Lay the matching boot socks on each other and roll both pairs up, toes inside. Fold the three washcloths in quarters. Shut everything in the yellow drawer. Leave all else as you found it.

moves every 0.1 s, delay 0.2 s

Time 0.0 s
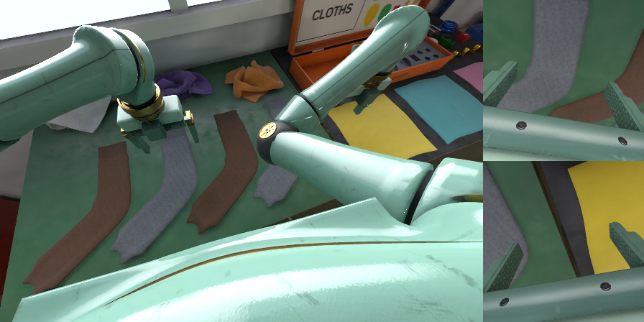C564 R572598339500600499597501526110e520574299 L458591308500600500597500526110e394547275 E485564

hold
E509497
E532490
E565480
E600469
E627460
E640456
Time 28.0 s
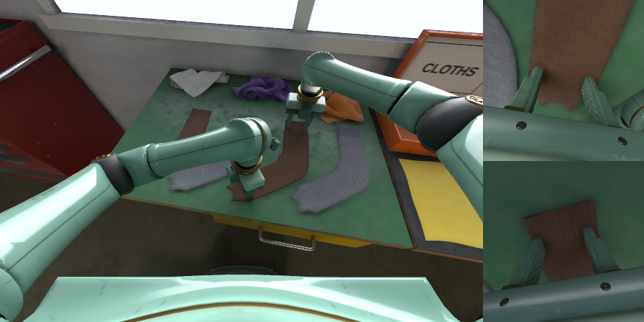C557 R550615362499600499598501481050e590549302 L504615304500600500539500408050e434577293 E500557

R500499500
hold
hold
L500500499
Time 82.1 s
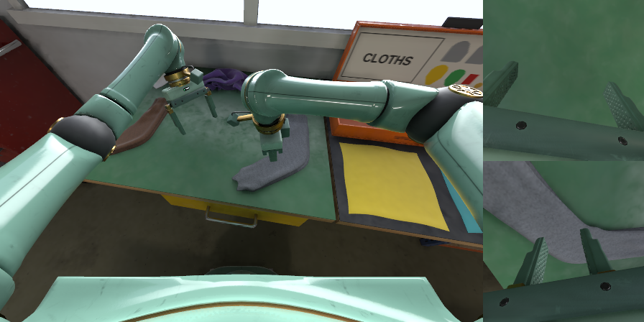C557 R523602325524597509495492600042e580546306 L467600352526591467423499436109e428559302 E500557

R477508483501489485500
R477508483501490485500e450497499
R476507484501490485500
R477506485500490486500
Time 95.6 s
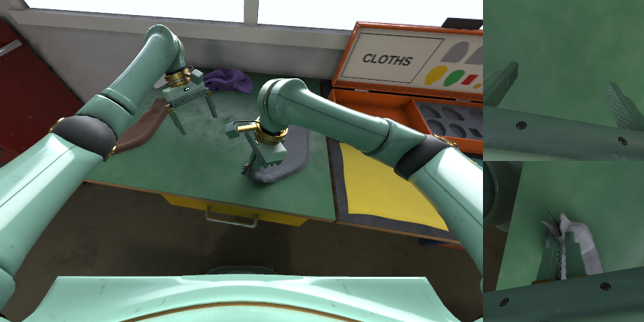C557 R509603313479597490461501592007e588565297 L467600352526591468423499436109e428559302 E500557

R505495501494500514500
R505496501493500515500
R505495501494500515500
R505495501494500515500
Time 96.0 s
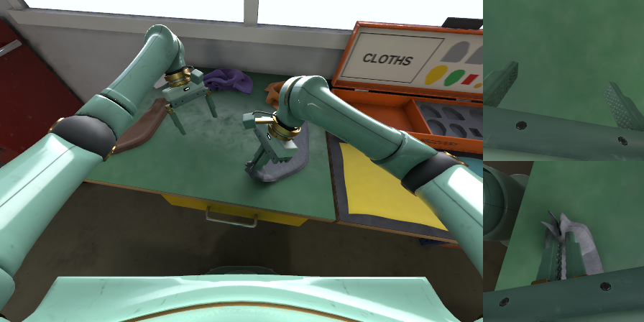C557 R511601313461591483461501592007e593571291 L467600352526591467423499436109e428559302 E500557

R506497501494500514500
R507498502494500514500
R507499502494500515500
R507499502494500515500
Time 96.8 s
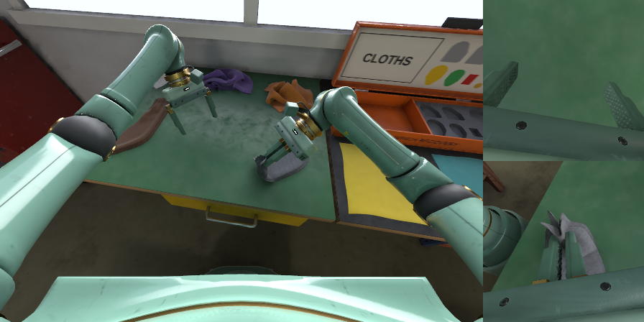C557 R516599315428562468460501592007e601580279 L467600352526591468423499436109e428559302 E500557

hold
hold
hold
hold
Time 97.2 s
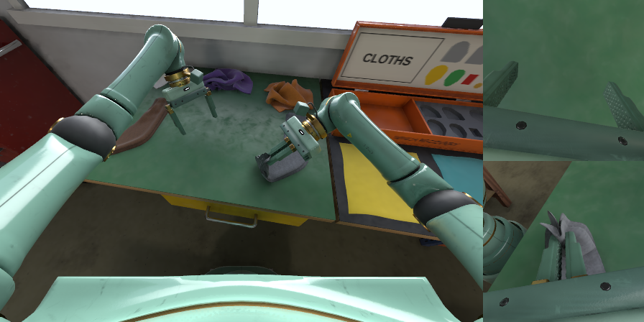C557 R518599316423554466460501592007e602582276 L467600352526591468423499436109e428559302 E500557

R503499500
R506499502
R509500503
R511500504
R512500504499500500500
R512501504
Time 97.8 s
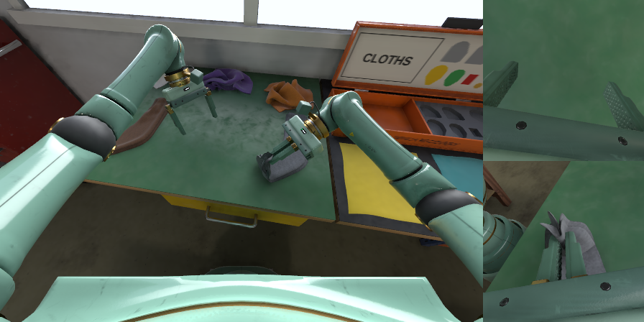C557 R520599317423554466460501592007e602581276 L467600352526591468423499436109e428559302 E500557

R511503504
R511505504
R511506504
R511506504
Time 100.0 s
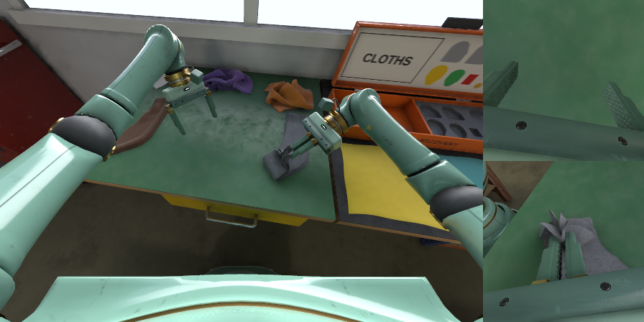C557 R535602324423554466460501592007e607577276 L467600352526591467423499436109e428559302 E500557

R503500500
R505498501501500499507
R508496502502500497500
R510494503503500494506
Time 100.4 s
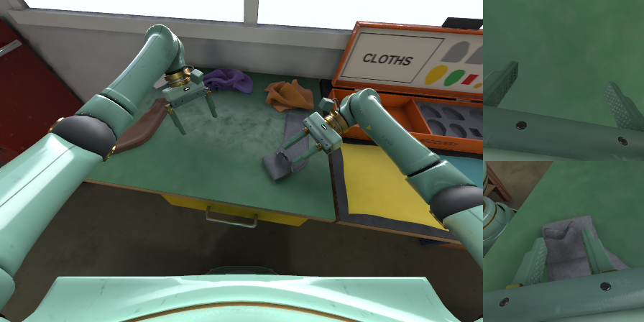C557 R536602324423554466460501592045e607577276 L467600352526591467423499436109e428559302 E500557

R511493503503500493500
R511492504503500493500
R509493503502500494500
R506494502501500496500
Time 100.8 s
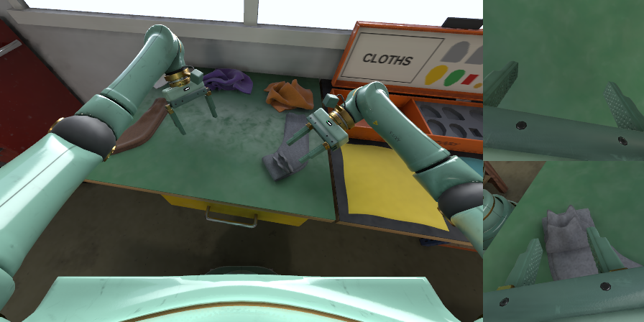C557 R540600325427560468460500592057e609574277 L467600352526591467423499436109e428559302 E500557

hold
R501498500501500499506
hold
R500499500500500500497
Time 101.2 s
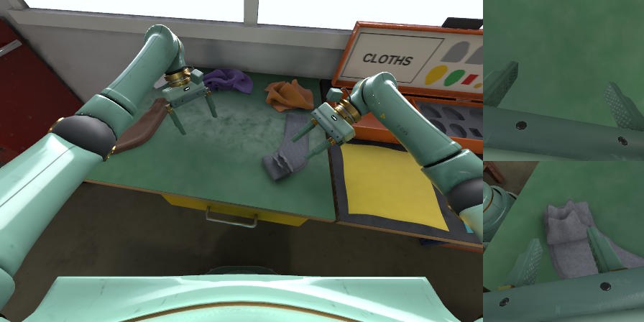C557 R543598326431565469460501592057e611571278 L467600352526591467423499436109e428559302 E500557

hold
hold
R500500499500500500507
hold
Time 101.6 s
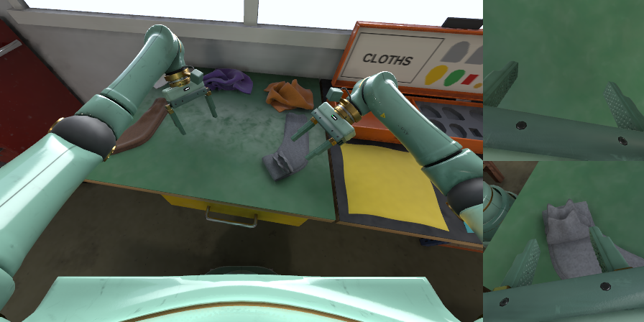C557 R543598327431565469460501592063e611571278 L467600352526591467423499436109e428559302 E500557

hold
R498498499500503497500
R497498499499506494500
R495496499498509490500
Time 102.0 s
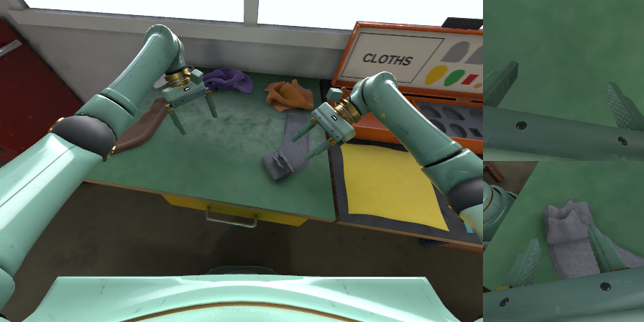C557 R543598326431565469460501592060e611571278 L467600352526591467423499436109e428559302 E500557

R494495498498512487503
R494495498498513486500
R495495498498513486494
R495495498498512486500
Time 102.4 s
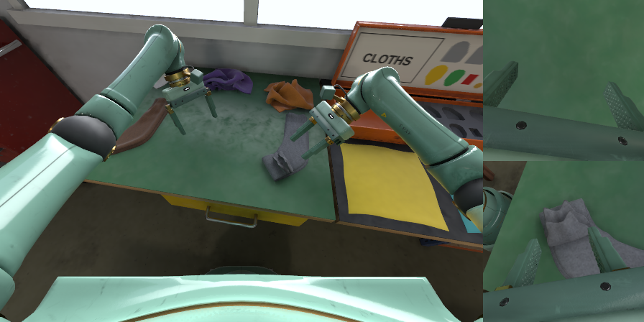C557 R541597326437574476472507596063e612569278 L467600352526591467423499436109e428559302 E500557

R494494497498512487500
R494494497498512487500e497491509
R495494497498513486500
R495494497498513486500
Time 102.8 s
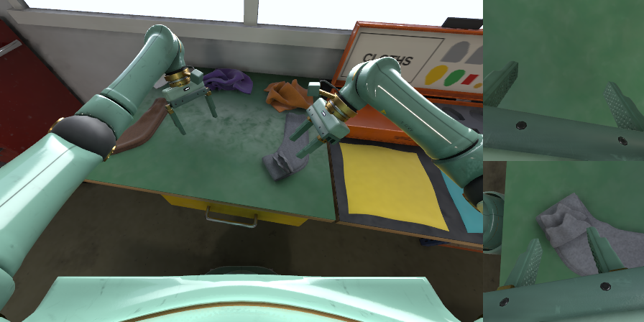C557 R538595325449585485493514599057e613564280 L467600352526591467423499436109e428559302 E500557

R495495497497512486503
R495495497497512486500
R495494497498513486494
R496496497500513487500
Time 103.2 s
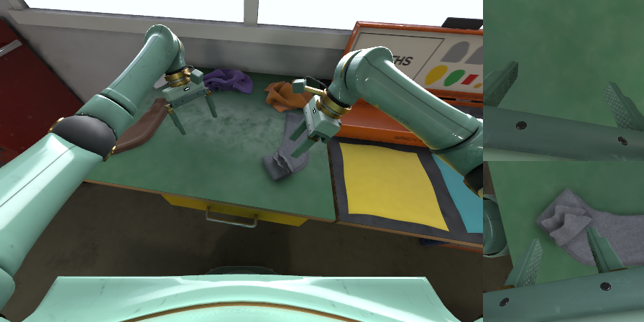C557 R536593324465593490514516598060e611559286 L467600352526591467423499436109e428559302 E500557

R496498497501513488500
R495500497503514489500
R495501498505515489500
R494503497507514490500
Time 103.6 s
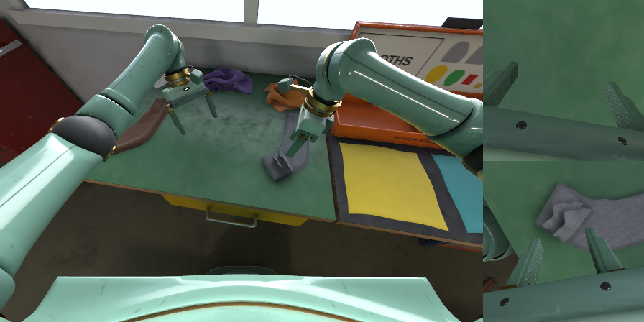C557 R534592323482598494535512593054e607552292 L467600352526591467423499436109e428559302 E500557

R495503498507514490503
R495503498507514490500
R495502498507515490495
R495502497506515490500
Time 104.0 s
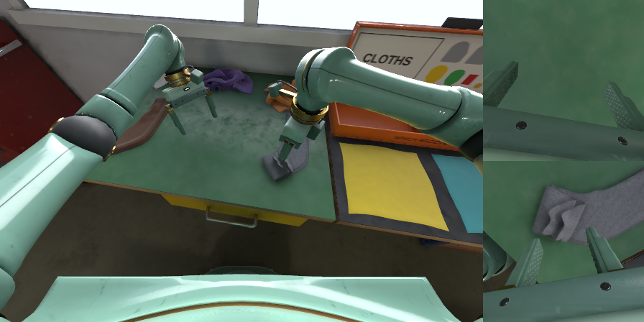C557 R532593323497600505555497584057e602547296 L467600352526591467423499436109e428559302 E500557

R495502497506514490500
R495503497506514490500e475486513
R494502497507515489500e473485513
R494502496507515490500
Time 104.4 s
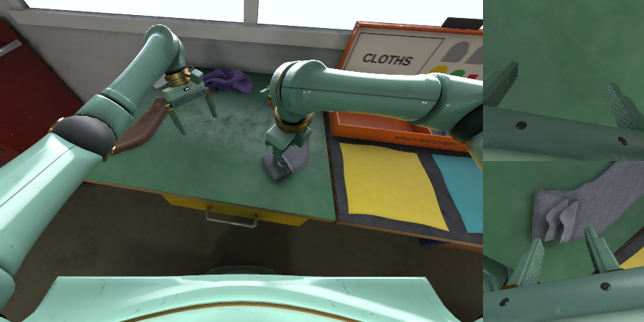C557 R530595322514598513570481569052e594541302 L467600352526591467423499436109e428559302 E500557

R495501495507514490503
R496502495506514490500
R497503497506514490493
R500507499505511493500
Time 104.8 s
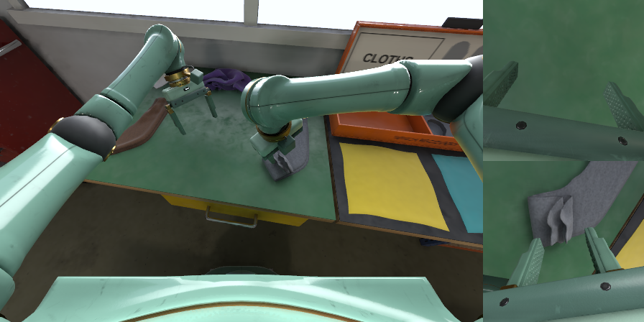C557 R528596321532593518578463550056e582534306 L467600352526591467423499436109e428559302 E500557

R503512500503507495500
R506513501
R506511501
R504506501
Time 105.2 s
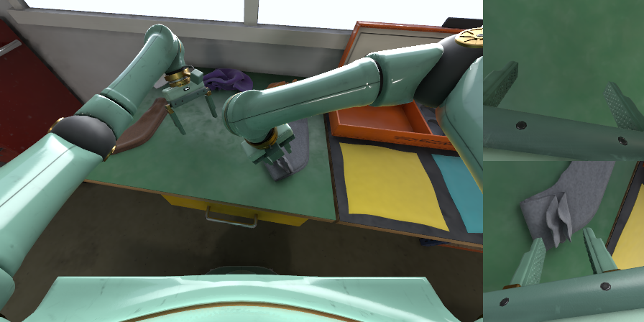C557 R528599320545587519580451534049e573530309 L467600352526591467423499436109e428559302 E500557

hold
hold
hold
R501503499501500500503
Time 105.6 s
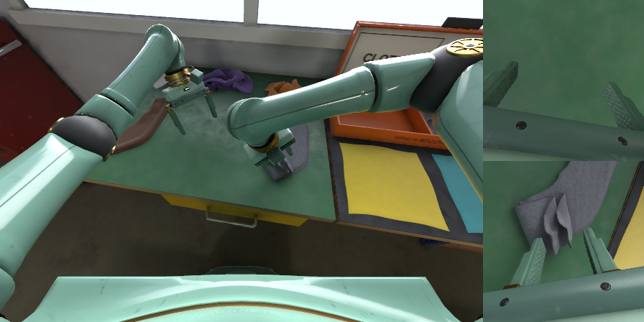C557 R530602321545587518580451534049e574532308 L467600352526591468423499436109e428559302 E500557

R502506499501500500495
R503510500
R503511500e503513499
R503510500
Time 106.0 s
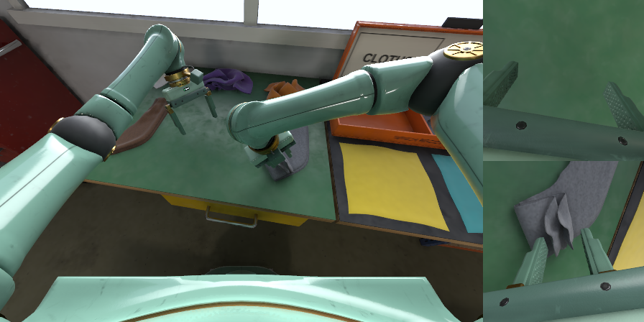C557 R530603321545587519580451534043e574533308 L467600352526591468423499436109e428559302 E500557

R502506500
R501503500
R500501499500500500503
hold
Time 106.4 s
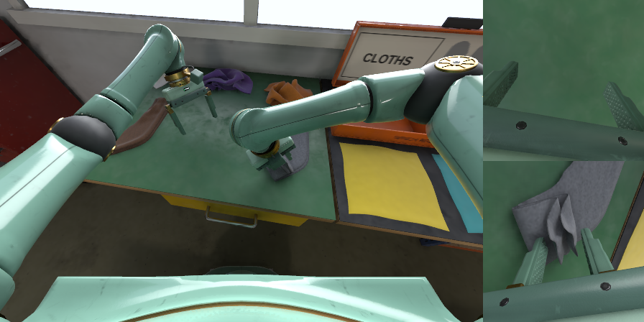C557 R531608321545587519580451534044e575537308 L467600352526591467423499436109e428559302 E500557

hold
R500499500
R500499500500500500503
R500499500500500500495
hold
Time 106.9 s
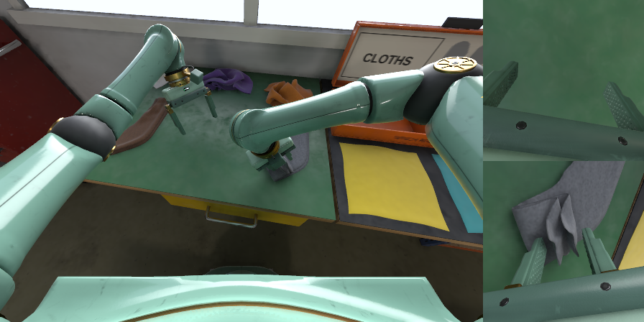C557 R531608321545587519580451534047e575538308 L467600352526591468423499436109e428559302 E500557

hold
R501500500500500500493
R502500500500500500479
R502500500
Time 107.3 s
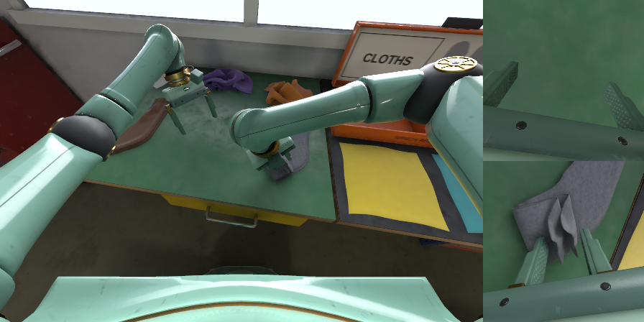C557 R531608321545587519580451534042e575537308 L467600352526591467423499436109e428559302 E500557

R501500501500499500487
R501501501
R501501501500500500494
hold
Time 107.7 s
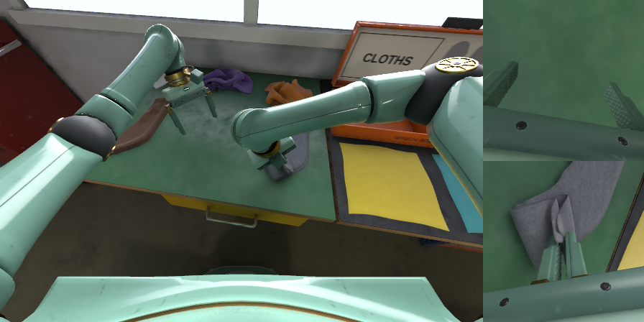C557 R532608321545587519580451534006e576538308 L467600352526591467423499436109e428559302 E500557

R501500499
R501500499
hold
hold
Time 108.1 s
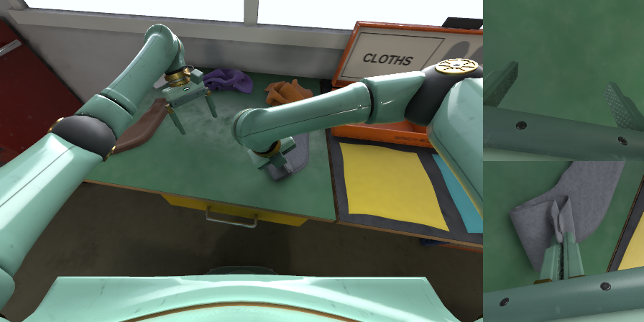C557 R532608322545587519580451534003e576538308 L467600352526591467423499436109e428559302 E500557

hold
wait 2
R499496499499500502500
R498491498498500505500
R497487498497500509500
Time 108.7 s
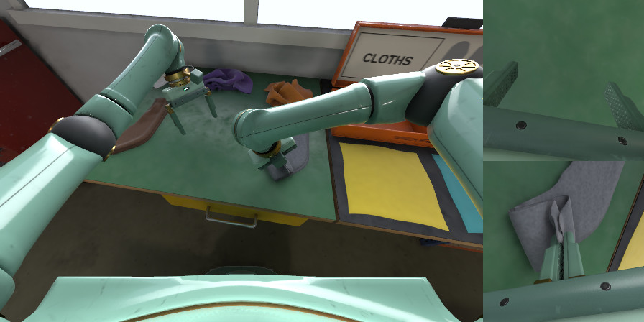C557 R532608322545587519580451534003e576538308 L467600352526591467423499436109e428559302 E500557

R496485497495500511500
R494485497494500513500
R491485496494500514500
R490487495493500515500e520508492
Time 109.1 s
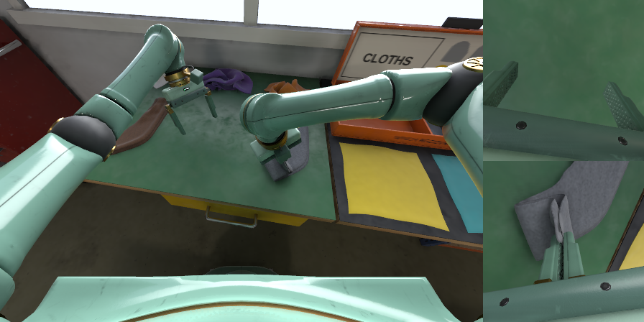C557 R531603321533593514586464537003e582537306 L467600352526591467423499436109e428559302 E500557

R489488495493500516500e519511492
R489489496493500516500e518512492
R488490495493500517500
R485493494493500517500
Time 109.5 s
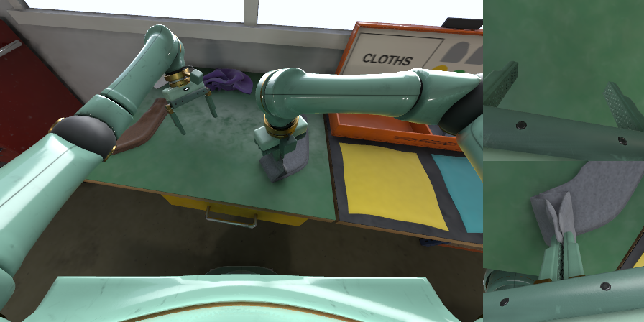C557 R526598319512599504591487539003e590539304 L467600352526591467423499436109e428559302 E500557

R483496493493500517500
R482498492493500516500
R482499492493500516500
R484500492493500517500
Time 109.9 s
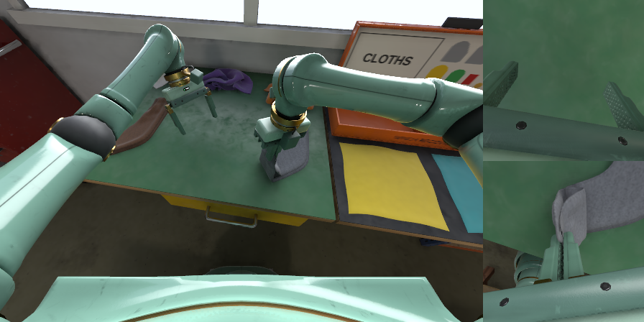C557 R520595317488599494591514539003e596545300 L467600352526591468423499436109e428559302 E500557

R487502493493500517500
R490504495493500517500
R492506497493500516500
R494507497493501516500
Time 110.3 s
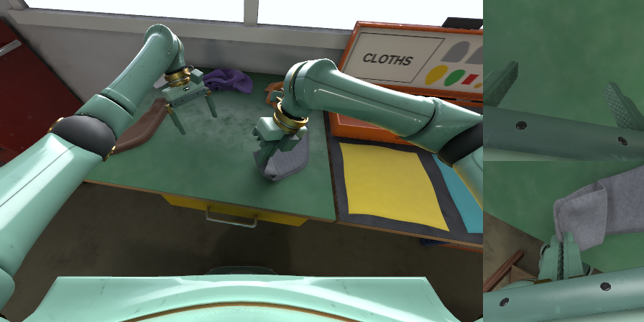C557 R513595314465592484585539537003e599553297 L467600352526591468423499436109e428559302 E500557

R495507497493501517500
R495506498493500517500
R495506498494500516500
R496505498495500513500
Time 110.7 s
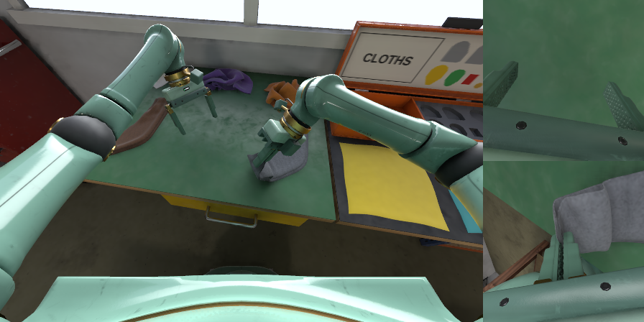C557 R511598313444579475573561531003e603562290 L467600352526591468423499436109e428559302 E500557

R498503498496500509500
R499501499498500505500
hold
hold
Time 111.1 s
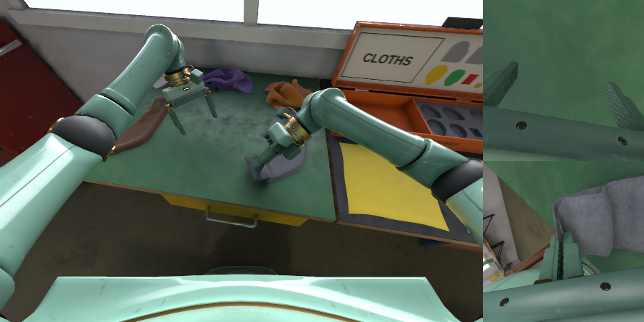C557 R510600312432567470562574526003e604569285 L467600352526591468423499436109e428559302 E500557

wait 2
R500501499499500502500
R499503499498500504500
R499506499497500507500
R498507498496500509500
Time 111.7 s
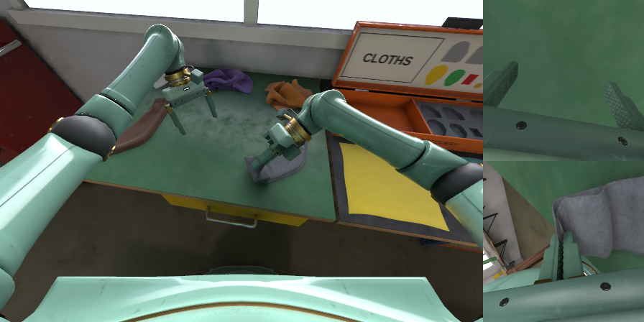C557 R509600312431565469560576526003e604570284 L467600352526591468423499436109e428559302 E500557

R498507498496501510500
R499506499496501509500
R500507500497500508500
R500508500497500507500
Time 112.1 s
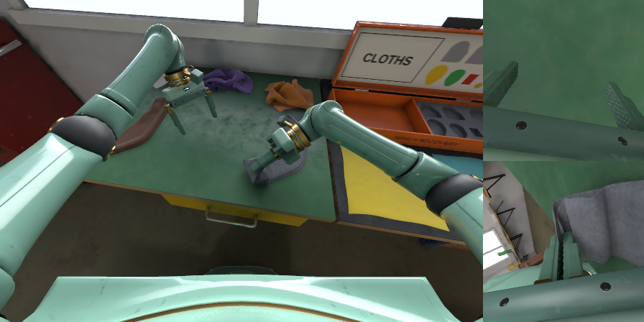C557 R509603312423554466550584521003e604575281 L467600352526591467423499436109e428559302 E500557

R501508500498500506500
R501508500498500505500
R501506501498500504500
R501503501
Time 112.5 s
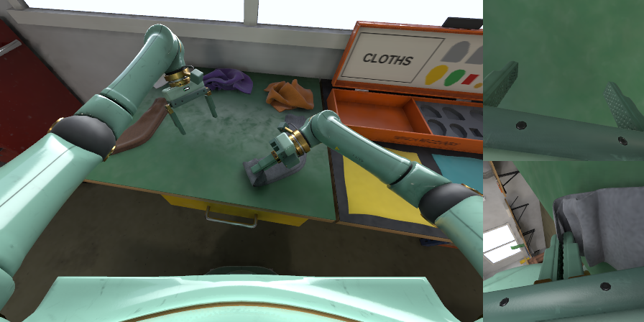C557 R509607312418545464542589518003e603579278 L467600352526591468423499436109e428559302 E500557

R501502500500500501500
hold
hold
hold
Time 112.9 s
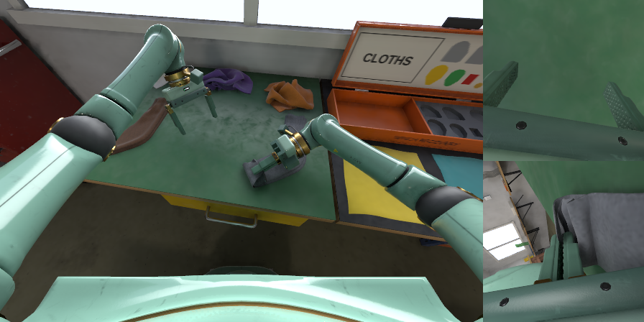C557 R509608313417542463539591516003e602580277 L467600352526591468423499436109e428559302 E500557

R501498500500500500514
R501497500500500501511
R501497499
R501498499
hold
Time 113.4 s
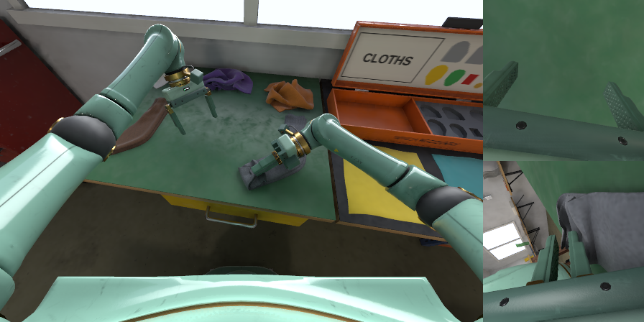C557 R510608313417541463538591516014e602580277 L467600352526591468423499436109e428559302 E500557

hold
hold
R503497501500500499500
R507495502500500498504
R511493504501500497500
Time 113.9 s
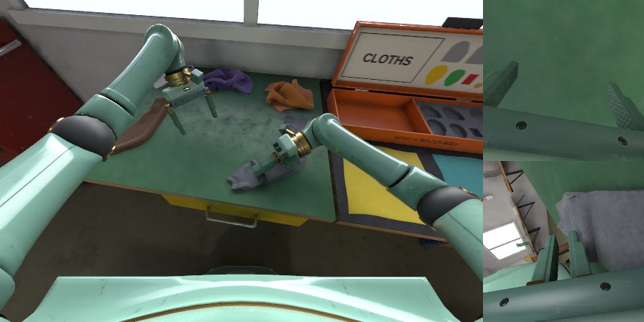C557 R510607313417541463538591516014e603580277 L467600352526591467423499436109e428559302 E500557

R513492505502500497500
R512492504502500495500
R509493503503500492507
R505493502505500488500
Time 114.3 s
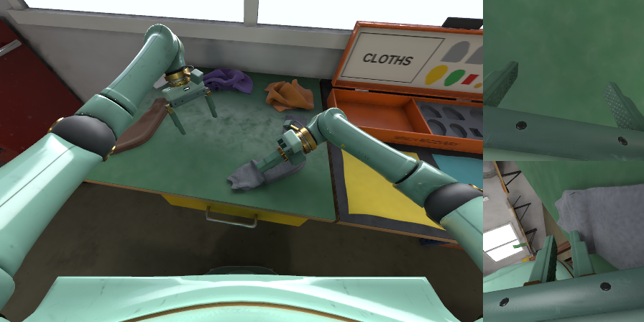C557 R514605314418545464541589517018e605577278 L467600352526591467423499436109e428559302 E500557

R503492501506500486506
R502492500506500485500
R502492500506500485506
R501492500507500485500
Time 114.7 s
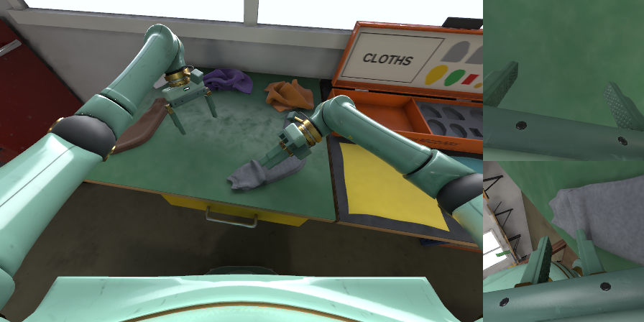C557 R517602315426559467555581523031e608571281 L467600352526591467423499436109e428559302 E500557

R501492500506500486503
R501493500505500488500
R502495500503500492500
R501497500502500496500
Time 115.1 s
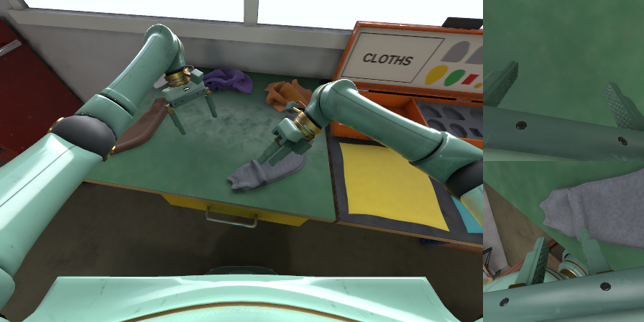C557 R517599316441576474570565529040e607564286 L467600352526591467423499436109e428559302 E500557

hold
hold
R500500499
R500500499500499500500
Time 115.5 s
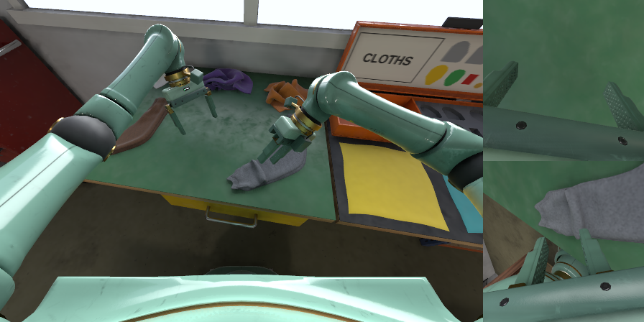C557 R518598316447582477575558532040e607561288 L467600352526591467423499436109e428559302 E500557

R499500499501496498500
R498500499503493496500
R497500498506490494500
R497500498507487493500e486497511
R496500499508485492500
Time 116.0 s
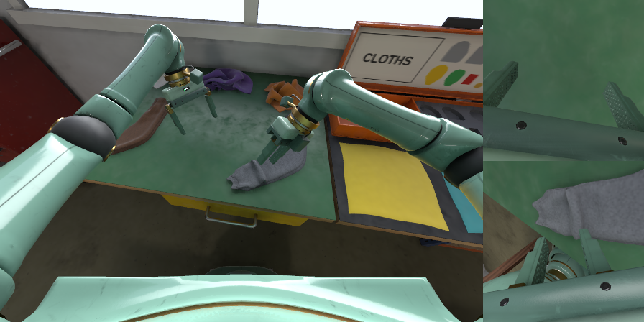C557 R517598316452584476575554538040e605560290 L467600352526591467423499436109e428559302 E500557

R496501499508486492500
R497501499508486492500
R497500498507486492500
R497500499507486492500
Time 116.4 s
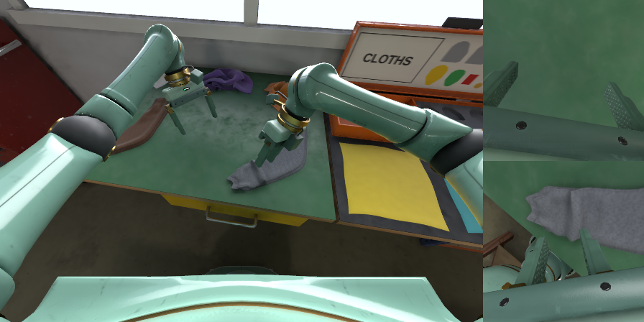C557 R516599315466591477570540559040e599558294 L467600352526591467423499436109e428559302 E500557

R496501499508485492504
R496500499508485492500
R496499499508486492497
R496500500508486492500
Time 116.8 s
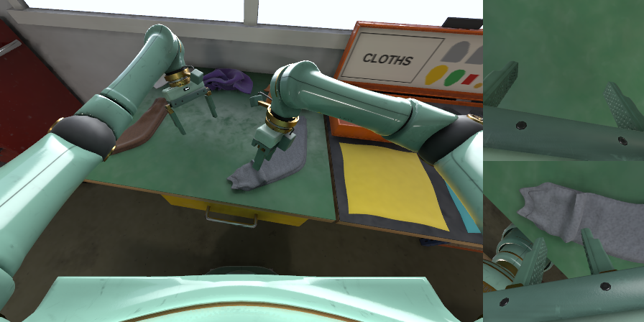C557 R514599315482597482559526576044e593555299 L467600352526591467423499436109e428559302 E500557

R496500500508486492500
R496499500507486492500
R496498500507486492500
R495500500508485492500
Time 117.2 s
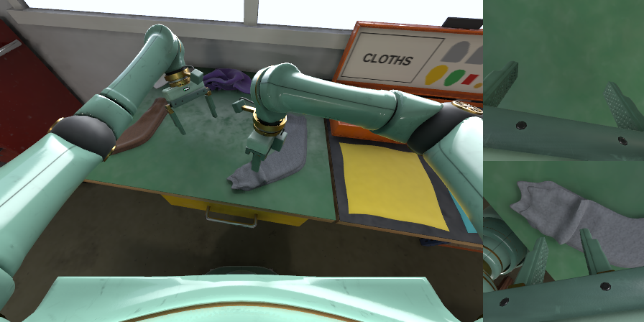C557 R513599315496599491544510589041e586552302 L467600352526591467423499436109e428559302 E500557

R495501500507486491500e482497505
R496503499504487490500
R497504498502487488500
R497506498501487487500
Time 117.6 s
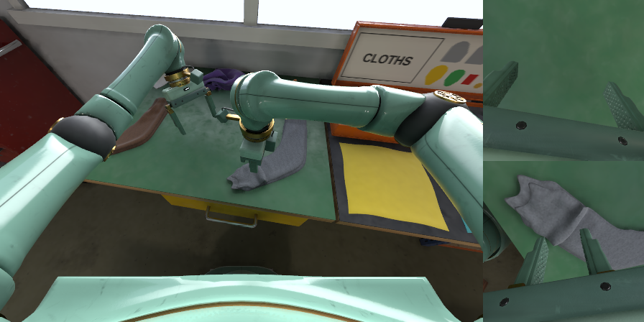C557 R511600315509600501525497597041e579549305 L467600352526591468423499436109e428560302 E500557

R497506498500487487500
R497506498500487487500
R497506497500488487500
R496506498500488487500
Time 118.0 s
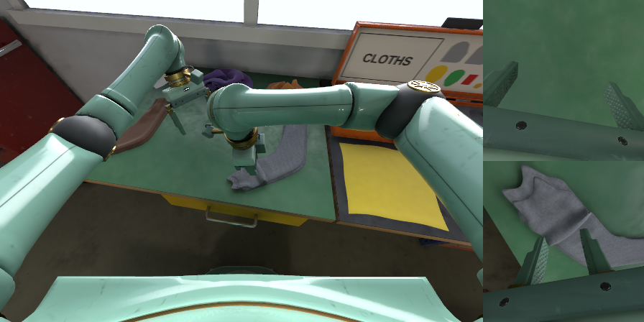C557 R510603315526596506505493600041e569546307 L467600352526591467423499436109e428559302 E500557

R496505498500487487500
R495505498500487487500
R495506498500487487500
R496506497500487488500
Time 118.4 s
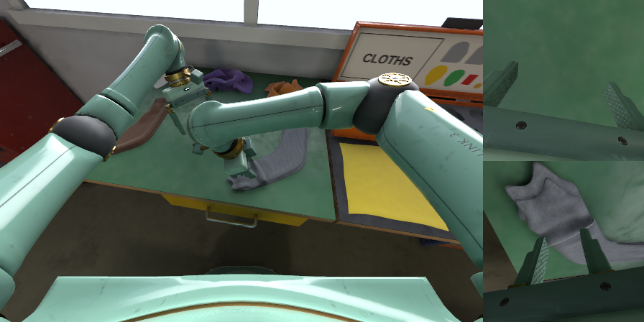C557 R508605314543590512485494599041e558544308 L467600352526591467423499436109e428559302 E500557

R496505497500488488500e474494497
R496507498500489489500e474496496
R495509498501490490500e478503494
R496511498501494494500e487509495
